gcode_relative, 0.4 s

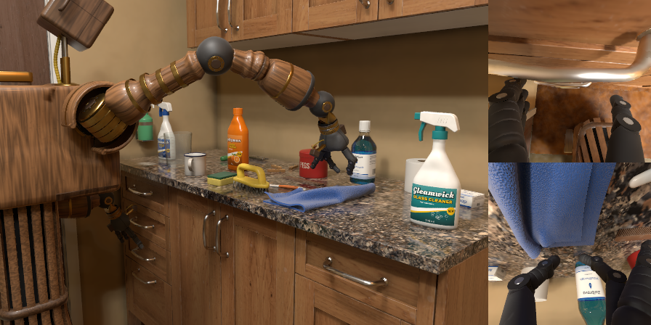R 684 -595 984, 47 -1 -88, 2 100 0, 30, tips 0 -24 145, 23 103 129, 0 23 147, -23 103 129. L 352 237 594, 48 0 -88, 0 -100 0, 126, tips 0 76 145, 23 -74 147, 0 -74 147, -23 -74 147. Camera -391 -1399 1227, 63 76 -17, 77 -64 0

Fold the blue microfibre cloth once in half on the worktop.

T1 G91 G1 X-2.5 Y12.8 Z-28.9 A0.2 B2.2 C-0.1 S29.2
